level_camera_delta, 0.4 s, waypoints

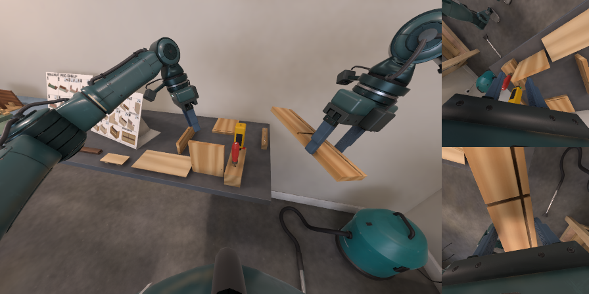R 237 223 273, -25 97 0, 94 24 24, 75. L -89 264 445, 26 96 -7, -46 19 87, 45. Base. Head 2 39. Camera 558, 0 63 78, 100 0 0

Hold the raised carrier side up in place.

R413515511495514524490 L523477453477457478500 B500500500
